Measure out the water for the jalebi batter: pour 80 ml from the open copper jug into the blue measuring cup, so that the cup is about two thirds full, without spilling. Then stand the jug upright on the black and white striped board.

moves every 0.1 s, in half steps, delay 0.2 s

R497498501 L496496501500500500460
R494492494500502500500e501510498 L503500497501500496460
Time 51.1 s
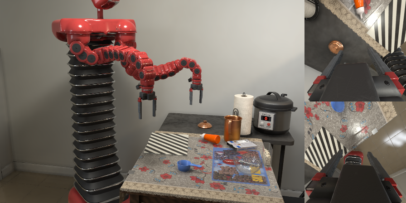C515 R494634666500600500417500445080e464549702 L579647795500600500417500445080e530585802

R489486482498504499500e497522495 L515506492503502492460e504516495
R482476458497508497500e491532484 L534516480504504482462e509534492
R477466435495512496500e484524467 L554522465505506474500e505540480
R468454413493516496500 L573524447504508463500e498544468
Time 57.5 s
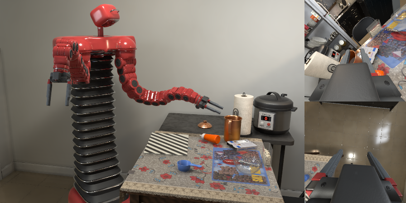C515 R396597582496591460402504518080e397553655 L614645736587534464450552431034e519635793

R499548502e500546500 L499548502e501550496
R499550502e500548500 L499548502e501552496
R497552501e500550500 L499552502e501554496
R497552503e502550501 L497550501e501554496
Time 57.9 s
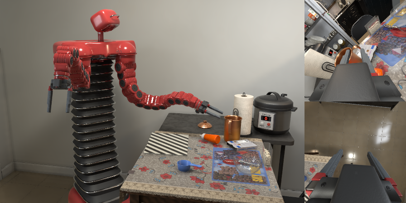C515 R396605582496591460402504518080e397561655 L614653736587534464450552431034e519644793

R497550503e502548501 L497550501e501554496
R499544504e502542501 L497544501e501550496
R499534502e499528502 L499536502e504544495
R499522502e499516502 L499522502e504530495
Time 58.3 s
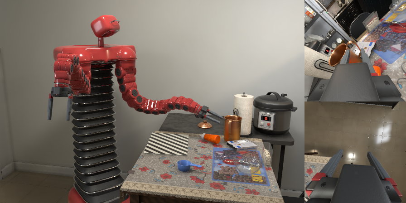C515 R396613582496591460402504518080e397570655 L614661736587534464450552431034e519652793

Re499504502
hold
hold
hold
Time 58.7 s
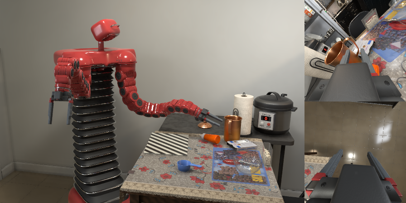C515 R396618582496592460402504518080e397574655 L614665736587534464450552431034e519658793

hold
L508504496
L520510490
L536520481
L549526474
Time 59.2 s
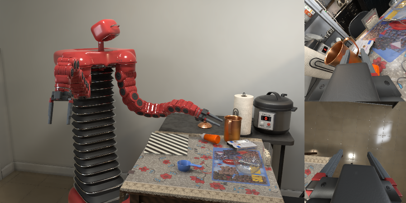C515 R396617582496592460402504518080e397574655 L614666736587534464450552431034e519658793

L556528472
L557528475500498500500
L552522477
L544520481
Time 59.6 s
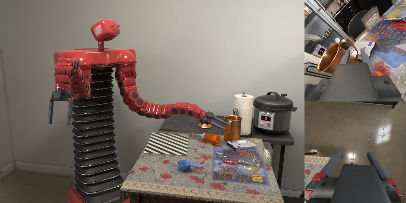C515 R396617582496591460402504518080e397574655 L623670732586534463450552431034e522659785

L539512484
L532512487
L522506492
hold
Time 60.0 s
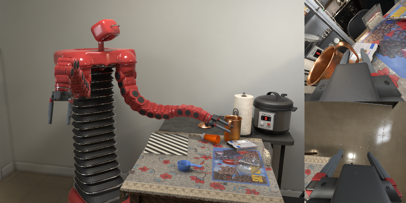C515 R396617582496591460402504518080e397574655 L630674728586534463450551430034e526657776

L502498501
hold
hold
L499498502500500500466
hold
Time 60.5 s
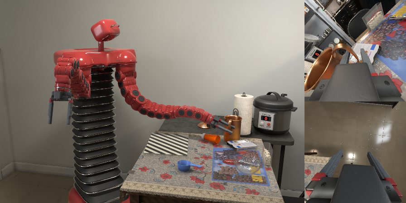C515 R396617582496591460402504518080e397574655 L633674727587534464450552430034e528656773

hold
hold
hold
hold
hold
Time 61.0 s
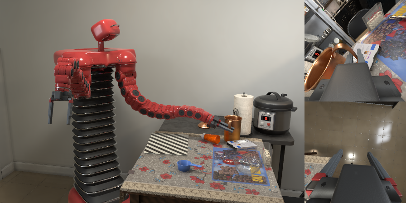C515 R396617582496591460402504518080e397574655 L633674727587534464450552430012e528656773

hold
hold
hold
L501492503506500496500
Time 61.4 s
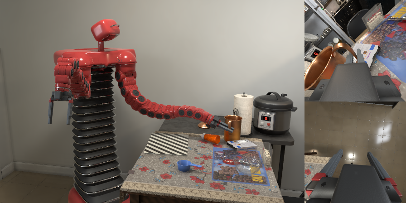C515 R396617582496591460402504518080e397574655 L632675727586535463450550429010e528656773

L501488503508502494500
L501482503511502493500
L501474504513502494500
L499460504511502491500
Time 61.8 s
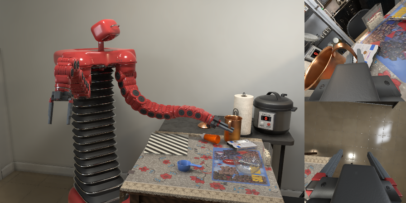C515 R396617582496592460402504518080e397574655 L632675727586535463450550429010e528656773

L497446503511502493500
L496434501
L493418502
L488410504506502494500
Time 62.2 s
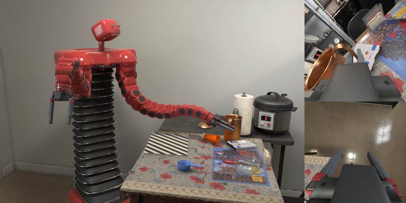C515 R396617582496591460402504518080e397574655 L633671728586535463450552431012e528655773

L477408511
L473418512
L473434510
L482454509
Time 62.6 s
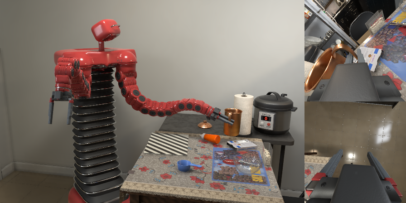C515 R396617582496591460402504518080e397574655 L632662728586536464449553432012e529650775

hold
L494486504
hold
hold
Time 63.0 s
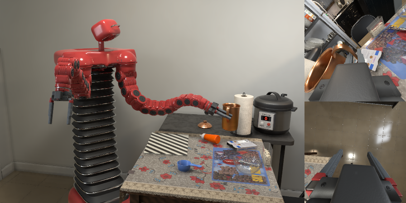C515 R396617582496592460402504518080e397574655 L628652729586535463449553432012e529647778

L495488503508500494500
L495488503510500495500
L495490503511500493500
L495490503
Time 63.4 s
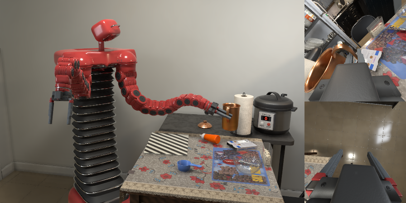C515 R396617582496591460402504518080e397574655 L628652729586535463449553432012e529647778

L495492503508500494500
hold
L496490501508500496500
L492490491
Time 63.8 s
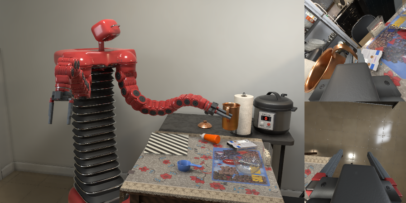C515 R396617582496591460402504518080e397574655 L628652729587534463450555433012e529647778

L488488479508502496500
L480488459506504496500
L474486440505504497500
L464488418503506497500
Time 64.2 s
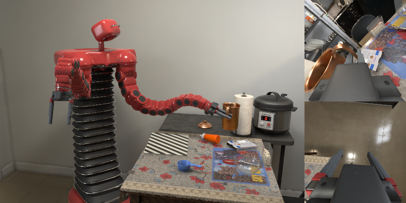C515 R396617583496591460402504518080e397574655 L628652728586535464450555433012e529647777

L455486401503506497500
L447488387504508495500
L442488379506508496500
L437490375506508496500
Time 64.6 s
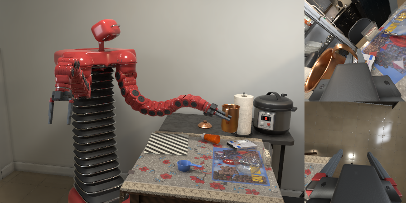C515 R396617582496591460402504518080e397574655 L624652718585535461448554434012e527647769

L432488376505508497500
L427484378503508499500
L425480380500510500500
L418476380497510501500
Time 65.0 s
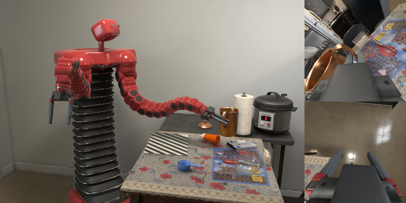C515 R396617582496591460402504518080e397574655 L616652698584534457445554436012e522646755

L417472383493510502500
L413466388490508505500
L411464390487510506500
L407464395484508509500
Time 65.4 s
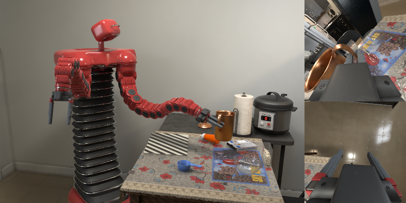C515 R396617582496591460402504518080e397575655 L602650676580536452440549437012e515644742

L404466398481506513500
L400470403477504518500
L400470407473500523500
L402470414470500526500
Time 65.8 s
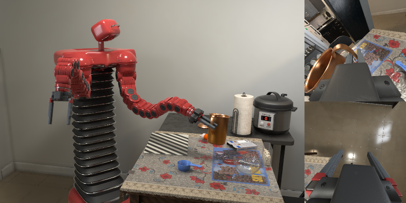C515 R396618582496591460402504518080e397575655 L588646657575535444434537435012e508641732

L405470419468498527500
L405470426467498529500
L402474427469498530500
L395484429471498528500
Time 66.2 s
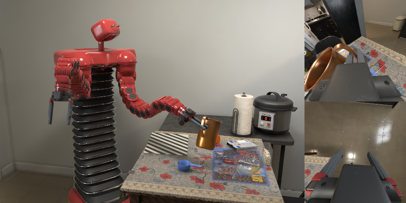C515 R396618582496592460402504518080e397575655 L572642642570536438430514430011e500639723

L387496428474500527500
L380512430477502524500
L381520433480504521500
L378528436485506518500
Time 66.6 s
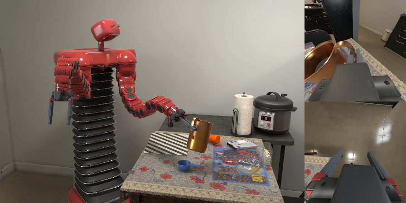C515 R396618582496592460402504518080e397575655 L556640629564536432431487429006e491637716

L378528442487506514500
L380518449487506514500
L390508457487506514500
L425502473486504516500
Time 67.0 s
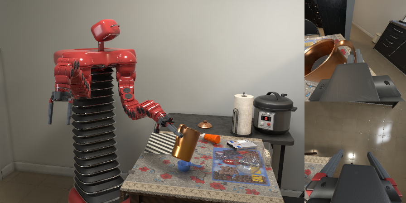C515 R396618582496592460402504518080e397575655 L536646617558535426432470433005e480640712

L461504489486502516500
L492508504487500514500
L505510510487498513500
L506510513488498511500
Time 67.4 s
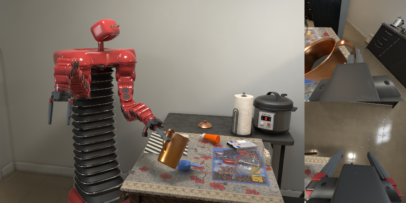C515 R395618582496592460402504518080e397575655 L522648611552534422434457438004e473643710

L504506512490500511500
L505504510490500511500
L506502508490500509500
L506498508
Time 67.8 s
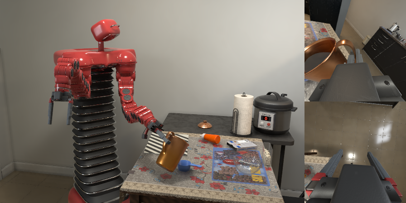C515 R396618582496592460402504518080e397574655 L522651612550531419439447441004e474647713

hold
L502492507
hold
L499492504500500500500
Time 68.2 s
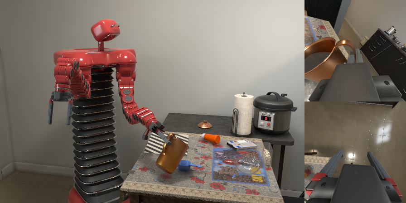C515 R396618582496592460402504518080e397574655 L523652613548530418442441444004e476649714

hold
hold
hold
hold
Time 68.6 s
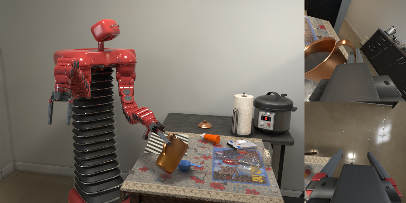C515 R396618582496592460402504518080e397575655 L523652613548530418442441444004e476649714

hold
hold
hold
hold
